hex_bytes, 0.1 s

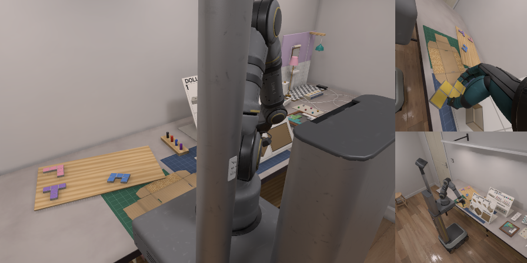R 118 513 770, 0 100 0, -97 0 25, 42, tips 13 10 105, 18 65 105, 4 66 105. Base. Camera 636, 1 46 89, 100 -1 0

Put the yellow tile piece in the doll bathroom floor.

7FE7FA800800800800A908008008008008008008008008007F076D800
